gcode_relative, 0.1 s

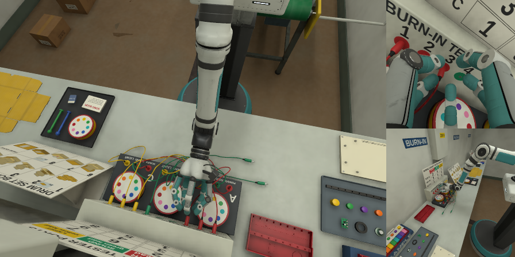R 803 64 170, 96 1 -28, -8 -94 -33, 36, tips 0 -26 147, 25 -8 146, 16 22 147, -15 21 147, -25 -8 146. Base. Camera 808 116 819, -37 -15 -92, -24 97 -6

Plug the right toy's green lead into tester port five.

G91 G1 X-10.2 Y2.1 Z10.3 A-0.7 B0.6 C2.2 S36.3
